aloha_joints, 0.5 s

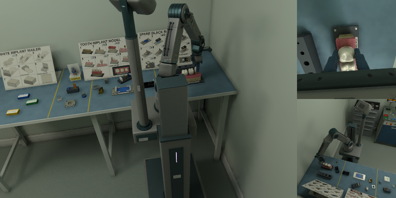R joints 29 29 -9 115 7 36 -134, 426 -271 100, 0 0 -100, -100 -1 0, 36. Torso joints 579. Base. Camera -993 124 1032, 78 -1 -63, -9 -99 -10
[0.500, 0.512, -0.165, 2.003, 0.129, 0.636, -2.334, 0.33, 0.579, 0.000, 0.000, 0.000]

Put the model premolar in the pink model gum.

[0.507, 0.536, -0.158, 2.007, 0.134, 0.607, -2.337, 0.24, 0.579, 0.000, 0.000, 0.000]
